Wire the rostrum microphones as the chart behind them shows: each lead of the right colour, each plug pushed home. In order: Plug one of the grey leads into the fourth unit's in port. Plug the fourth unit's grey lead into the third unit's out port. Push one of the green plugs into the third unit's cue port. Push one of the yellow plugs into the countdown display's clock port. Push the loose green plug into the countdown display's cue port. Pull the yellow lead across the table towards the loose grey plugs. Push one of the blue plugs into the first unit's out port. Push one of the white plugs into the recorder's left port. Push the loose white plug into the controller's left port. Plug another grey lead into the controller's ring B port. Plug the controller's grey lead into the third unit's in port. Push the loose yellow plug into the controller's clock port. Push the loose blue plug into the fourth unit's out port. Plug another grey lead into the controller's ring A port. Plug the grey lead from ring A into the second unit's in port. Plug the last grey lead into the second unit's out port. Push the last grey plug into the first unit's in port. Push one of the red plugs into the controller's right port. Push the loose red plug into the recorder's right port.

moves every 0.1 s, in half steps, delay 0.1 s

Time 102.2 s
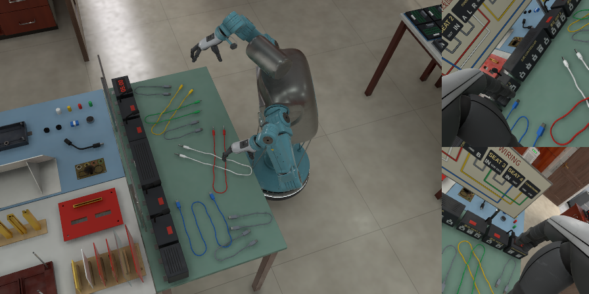C558 R499840578500600500400500500096t515488623i521606624m504606625e541840629 L533888480500600500600500501096t515512623i521394624m504394625e589900459

hold
R500496500 L500496500
R503488499e506490499 L503488499e503490499
R506476499e508480498 L503478499e506480499
R506466502e511470495 L504468501e506468499
R503460499e514466490 L502460501499500502500e506460499
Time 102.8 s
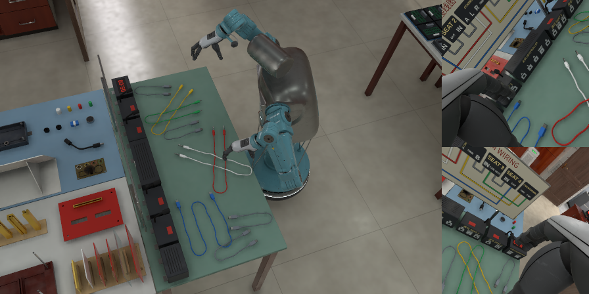C558 R500836578500600500400500500096t515488623i521606624m504606625e543836628 L534883480500600500600500500096t515512623i521394624m504394625e589896459

R501452498499500502500e522462481 L500452500e504452501
R501446498e536460469 L503446499e500448500
R502448501e541462465 L502450501e500450500
R500456500502500501500e532464474 L500458500e506456499
R500460500e526462479 L500462500e510458500
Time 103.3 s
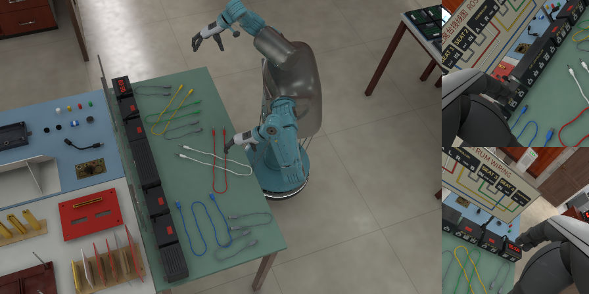C558 R500822578499600500400499499096t515488623i521606624m504606625e552826621 L534870480499600500600501500096t515512623i521394624m504394625e590883459

R498458499e534460475 L500458500e512454501
R501456498e528458483 L500456500e512452501
R510446500501500503500e522454496 L500452500e510448500
R517440500501500503500e522450500 L500452500e510448500
R523438499501500503500e523450501 L500454500e510450500
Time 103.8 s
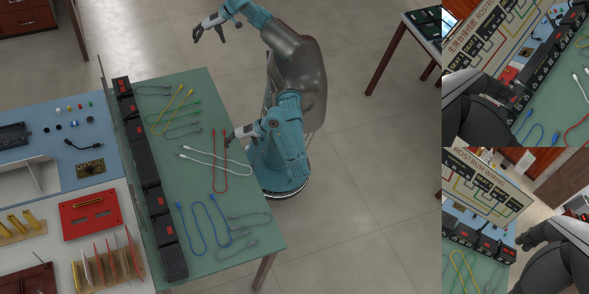C558 R502809578497600500400497499096t515488623i521606624m504606625e559814618 L534858480499600500600501500096t515512623i521394624m504394625e593869459

R524438497501502503500e523450501 L500456500e510452500
R526434498502502504500e526448501 L497454501e509450501
R524436500502500504500e523448501 L497456501e509450501
R524438500501500503500e523450501 L500456500e509452501
R523436499501500503500e523450501 L500454500e507450500
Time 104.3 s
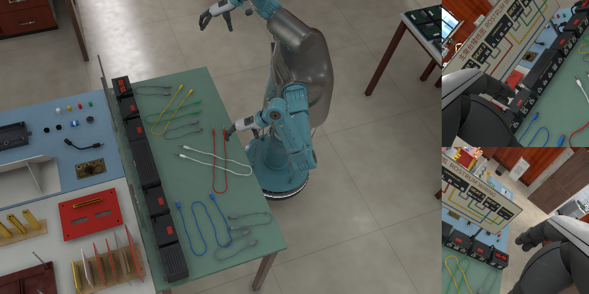C558 R509793578493600500400493499096t515488623i521606624m504606625e566800618 L534846480499600500600501500096t515512623i521394624m504394625e596855459

R523436499501500503500e523450501 L498454499e507448500
R523438499501502503500e522450500 L498454499e507448500
R520442499501502503500e519450501 L497456501e507450500
R517448500e514454500 L497462501501500498500e507454500
R513460499502500501500e494458515 L497472501e507464500
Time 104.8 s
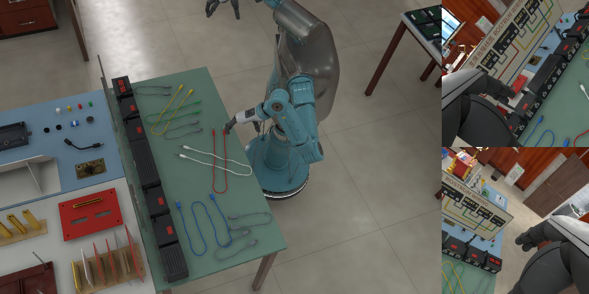C558 R515777578489599500401489500096t515488623i521606624m504606625e571786618 L533834480500600500600500501096t515512623i521394624m504394625e598841459

R508474498e490472515 L500482500
L497492501
L498498499
hold
hold
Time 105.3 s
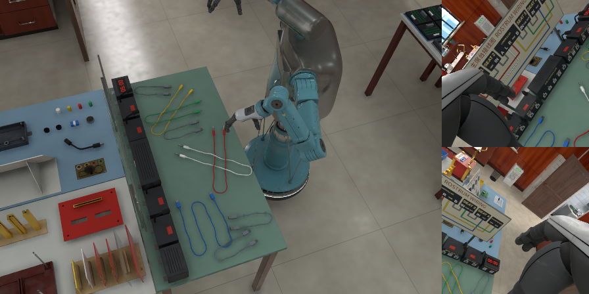C558 R515774578489599501401489500096t515488623i521606624m504606625e570783620 L533832479500600500600500501096t515512623i521394624m504394625e599839459

R502498501
hold
hold
R497504498501498498500
R491510499501494496500
R487518498500490493500
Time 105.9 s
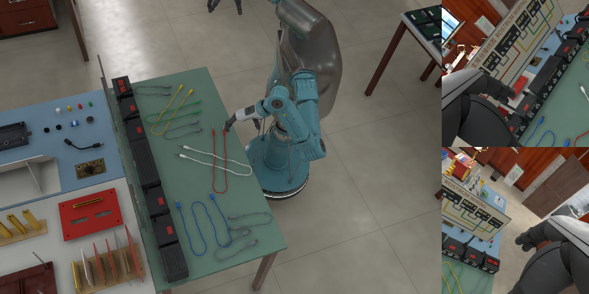C558 R515775578490599501401490498096t515488623i521606624m504606625e570783620 L533832479500600500600500501096t515512623i521394624m504394625e599838459

R482524502500486490500
R477532501502482487500 L499500502
R476538500501480484500
R474544499500478483500
R470552501498474482500
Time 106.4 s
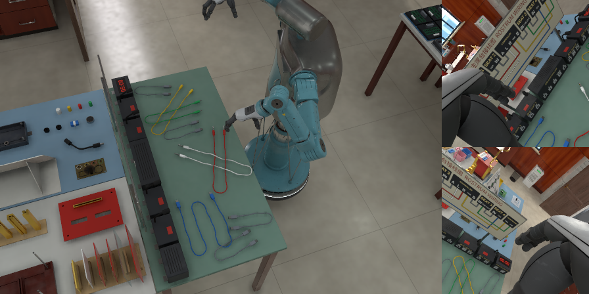C558 R510783578501600501401501483096t515488623i521606624m504606625e559787625 L533832480500600500600500501096t515512623i521394624m504394625e599838459

R468560505497470479500
R468564507496468478500
R472570510494466477500
R475576512491464477500
R476582518490462476500e440566546
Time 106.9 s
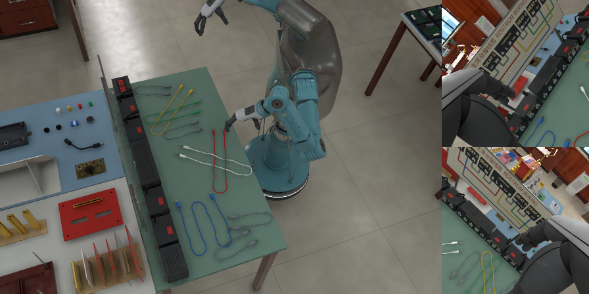C558 R503800579520598501413519455096t515488623i521606624m504606625e542800634 L533832480500600500600500501096t515512623i521394624m504394625e599838459

R478588521489462478500
R485592526486462478500
R490596529483462479500
R495600535480464479500
R502602540479464478500
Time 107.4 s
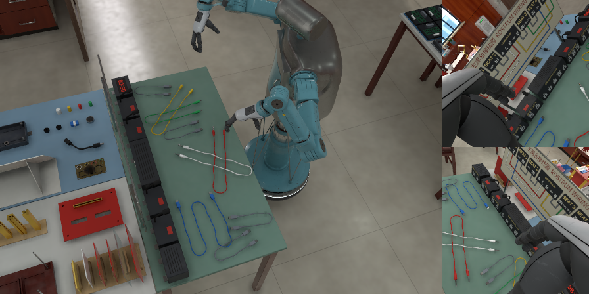C558 R499824586539592499439526425096t515488623i521606624m504606625e528824647 L533832480500600500600500501096t515512623i521394624m504394625e599838459

R511604544477464480500
R519606547475466483500e492616558
R527606550474470485500
R533604551473474486500
R534600550472480491500
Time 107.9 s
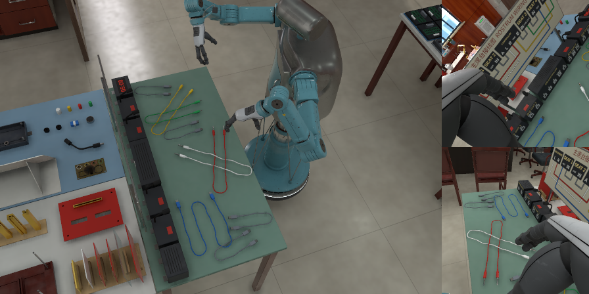C558 R505852598554584494468514406096t515488623i521606624m504606625e528856663 L533832480500600500600500501096t515512623i521394624m504394625e599838459

R529594549472488495500
R523588547472496502500e551604549
R516582547473506508500e561598546
R506578548477516513500e568590546
R497572554482524516500e573578545
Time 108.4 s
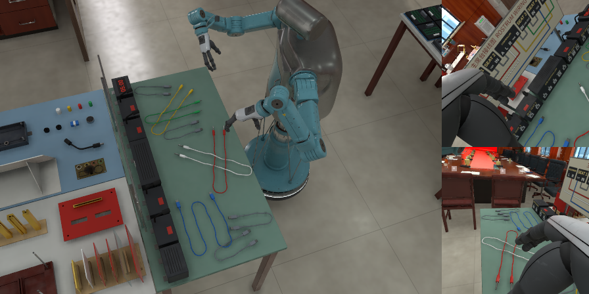C558 R511876610553581474472488405096t515488623i521606624m504606625e542884676 L533832480500600500600500501096t515512623i521394624m504394625e599839459

R492568558488528521500e577568540
R490564561493530524500e579558540
R492560565498530525500e581550538
R497556568502530526500e582542536
R499550569506528523500e578532534
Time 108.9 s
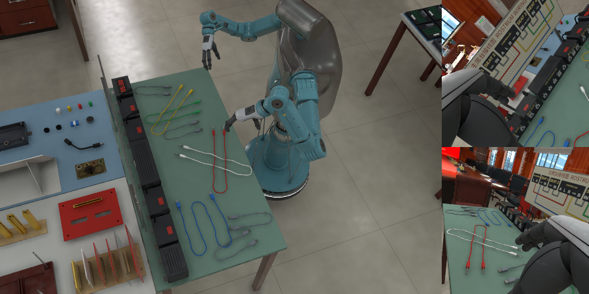C558 R508893625526586456453472417096t515488623i521606624m504606625e564899687 L533832480500600500600500501096t515512623i521394624m504394625e599839459

R503542567510524524500e573524531
R507536565513522523500e570516528
R509532562515520520500e566510528
R509526557515516517500e558506525
R510520553515514517500e551502520
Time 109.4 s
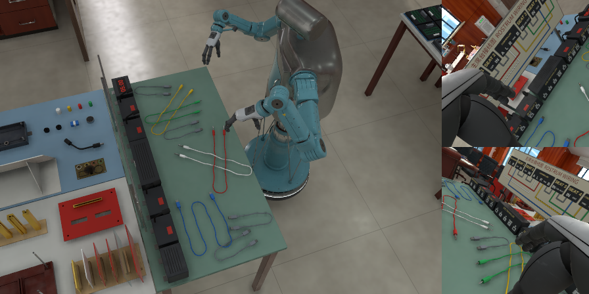C558 R508904643498593463442469425096t515488623i521606624m504606625e582903695 L533832480500600500600500501096t515512623i521394624m504394625e599838459

R509514547514512515500
R510510538514508512500
R509508530510506510500
R508506524509506508500
R505504518507504505500
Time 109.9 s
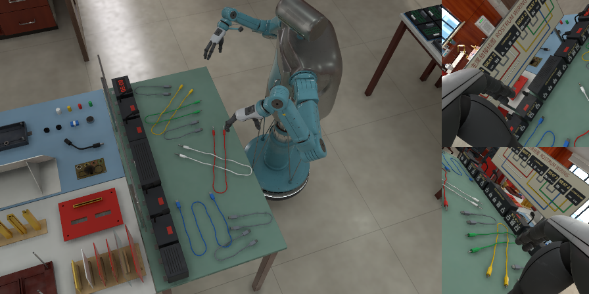C558 R510907654483595474439470427096t515488623i521606624m504606625e592903699 L533832480500600500600500501096t515512623i521394624m504394625e599838459

R503502509505502503500
hold
hold
hold
L498506499500502500500
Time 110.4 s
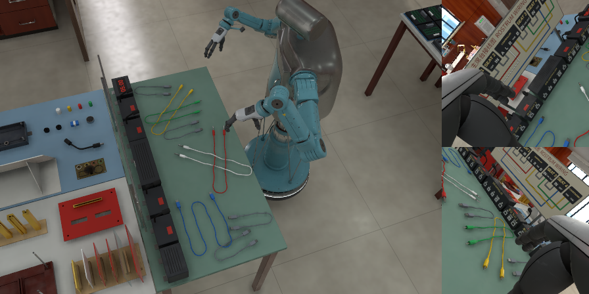C558 R510908656481595477439470427096t515488623i521606624m504606625e593903699 L533832480500600500600500501096t515512623i521394624m504394625e599838459

L491522496500504500500
L482546495501510498500
L475572495504516498500e493556503
L468598500506522499500e491580506
L462618510506528499500e491596513
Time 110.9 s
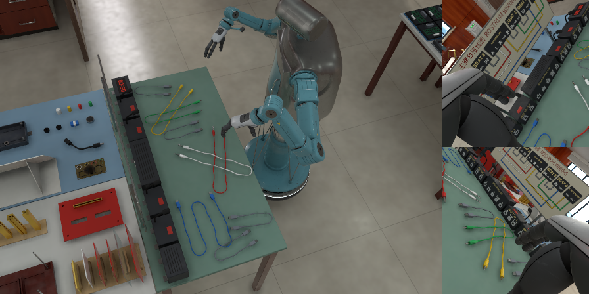C558 R510908656481595477439470427096t515488623i521606624m504606625e593903699 L528847479501600502599499489096t515512623i521394624m504394625e598850460

L459636525506534502500e495600521
L458644547507538505500e493606532
L461648568507540507500e492616543
L462640591508544513500e492614555
L468628607510544517500e496606563
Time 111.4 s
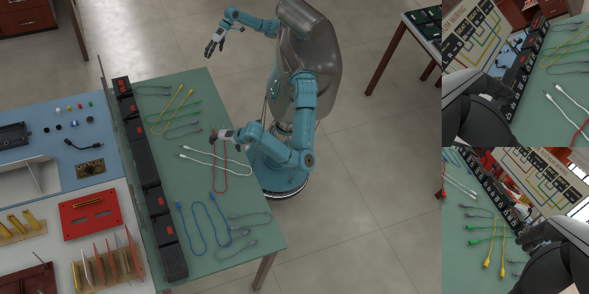C558 R510908656481596477439470427096t515488623i521606624m504606625e593903699 L517885493499600509589505455096t515512623i521394624m504394625e596879469

L475608618511542520500e495596567
L481586620510538521500e494582569
L484564615509532523500e497568565
L490544600508526520500e498552557
L495528579509520516500e498538545
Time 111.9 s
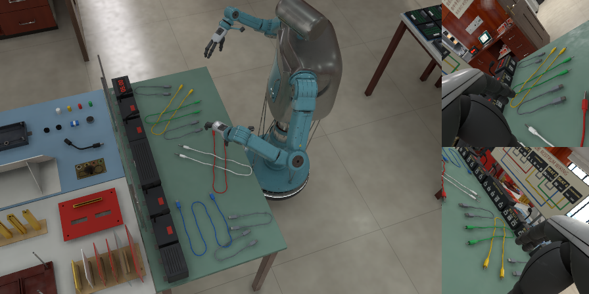C558 R510908656481596478439470427096t515488623i521606624m504606625e593903699 L511906524485597519567524430096t515512623i521394624m504394625e594899486

L497514551505512511500e500522529
L499506523501506506500
hold
hold
R499502502500504500500
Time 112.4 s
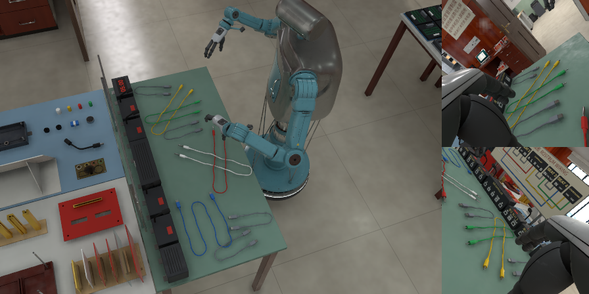C558 R510908656481596477439470427096t515488623i521606624m504606625e593903699 L510908531481596522561529427096t515512623i521394624m504394625e594902490

R496508517503524499500t500506501i500494501m500494500
R496514531504544498500t500511501i500489501m500488500
R496518538505556496500t500511501i500488501m500488500
R493518539507558497500t500512500i500488500m500488500
R491518538507558497500t500512500i500489500m500488500e518526459
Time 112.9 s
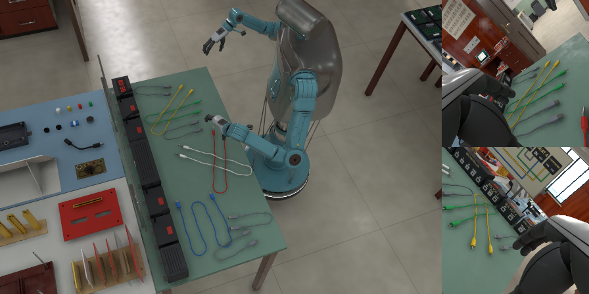C558 R509911664476597489415474454077t515501624i521592626m504593625e600906695 L511908531481596522561529427096t515512623i521394624m504394625e594902490

R491520538506558495500t500512500i500489500m500488500e508528452
R492520540505558493500t500513500i500489500m500488500e501526450
R490518539506558495500t500511500i500489500m500488500
R490518539506558495500t500510500i500488500m500488500
R491518538505558493500t500509500i500492500m500489500
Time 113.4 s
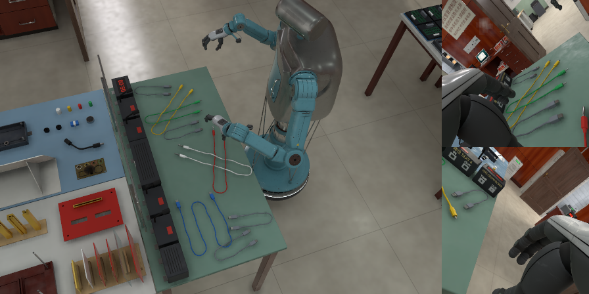C558 R506916676480598505402480504041t515518624i521574626m504574625e600912682 L511908531481596522561529427096t515512623i521394624m504394625e594902490

R490520539502558494500t500508500i500494500m500495500
R490520539502558494500t500503500i500496500m500497500
R489520538503558492500i500499500e460504473
R489520538501556491500t500504499i500495499m500497499e455498491
R488518543500556493500t500502500i500499500m500499500e453496487
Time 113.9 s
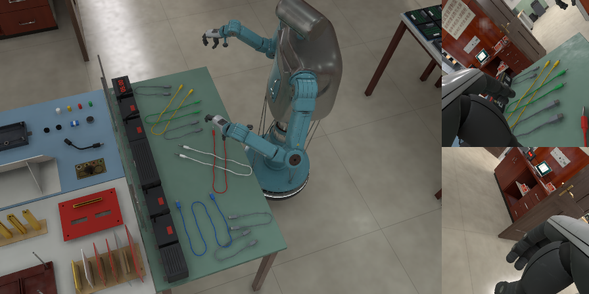C558 R504922687492599514417485553028t515525624i521567625m504567625e591914673 L511908531481596522561529427096t515512623i521394624m504394625e594902490

R488518543500558493500t500504499i500497499m500499499e450492492
R489518541500558493500t500500501i500502500m500501500e447488500 L500500500
R489518541499558494500e446486494
R490518544496558495500
R490520544496556495500
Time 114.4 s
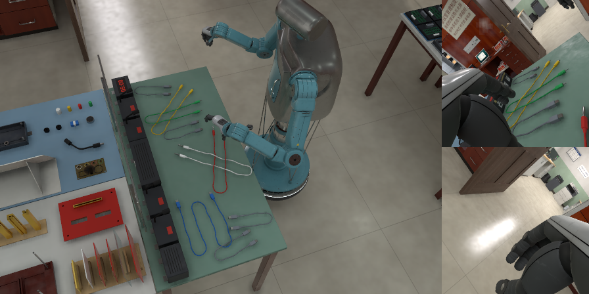C558 R501926698505599513455491589026t515526625i521567625m504567625e577911670 L510908531481596522561529427096t515512623i521394624m504394625e594902490

R490520544496556495500t500500499
R489518541496558495500
R490518544496558495500
R491518545495556497500
R491518545494556498500
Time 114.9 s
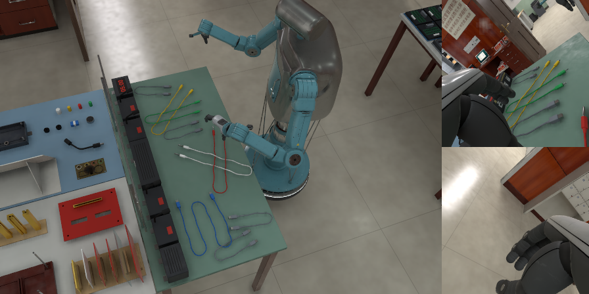C558 R499932710514599503507496600026t515527624i521567625m504567625e560903668 L510908531481596522561529427096t515512623i521394624m504394625e594902490

R492518540494554498500
R496512524497534498500
R499504509
hold
hold
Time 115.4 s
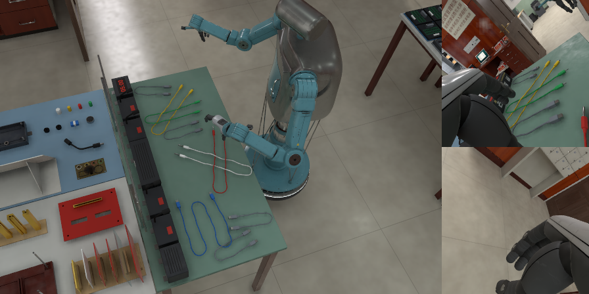C558 R498934715515599496532499595026t515526624i521568625m504567625e552896670 L511908531481596522561529427096t515512623i521394624m504394625e594902490

hold
B504506506
B511516516
B518528527
B524538536
B528545543
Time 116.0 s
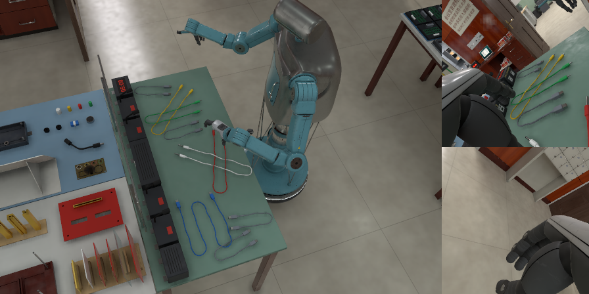C558 R485934699515599497526499597026t515526624i521568625m504567625e539896653 L509908516480596521566529431096t515512623i521394624m504394625e595902477

B530550547
B531551549
B531549548
B528545544
B523538537
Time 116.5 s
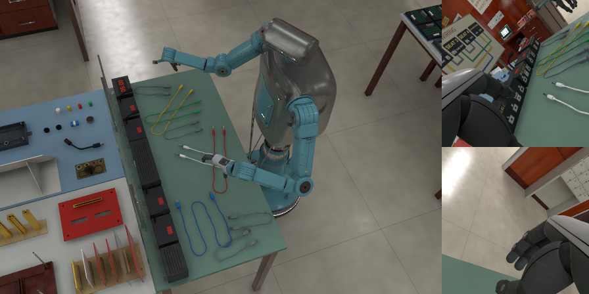C558 R453934645516599501508498600026t515526624i521568625m504567625e514896610 L510908469476596517577529444096t515512623i521394624m504394625e601902447

B518529528
B512518518
L499498504500500500500
hold
hold
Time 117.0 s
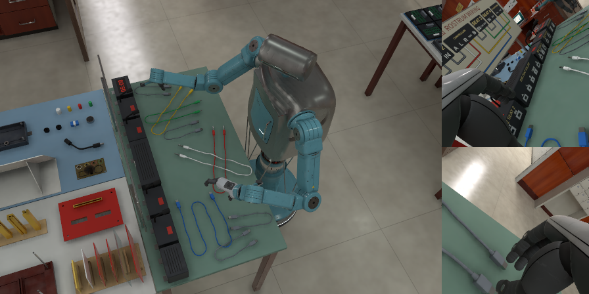C558 R443934621516599502500498600026t515526624i521568625m504567625e508896595 L512908450475596516581530450096t515512623i521394624m504394625e605902438

hold
hold
hold
hold
R498526496
